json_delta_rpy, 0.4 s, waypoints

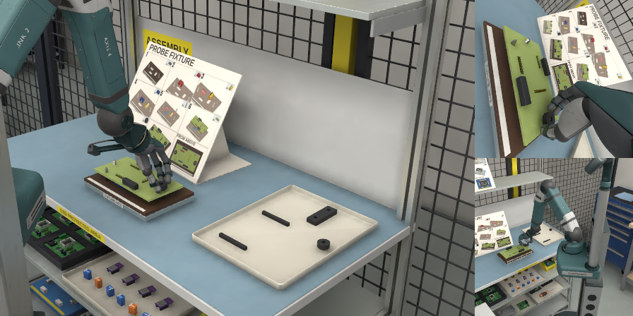R 429 -278 915, -7 -29 -95, 97 -26 1, 30, tips 15 24 124, 24 69 125, 7 69 126. Base. Camera -906 -448 1608, 91 -1 -42, 0 -100 1

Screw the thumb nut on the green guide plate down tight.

{"arm": {"position": {"x": 0.0, "y": 0.0, "z": -2.0}, "rotation": {"roll": 0.2, "pitch": 0.1, "yaw": 0.5}, "grip": 0.24, "thumb": {"thumb_x": 0.6, "thumb_y": 5.7, "thumb_z": 0.0}, "index": {"index_x": -0.2, "index_y": -5.2, "index_z": -0.1}, "middle": {"middle_x": 0.0, "middle_y": -5.0, "middle_z": 0.0}}}
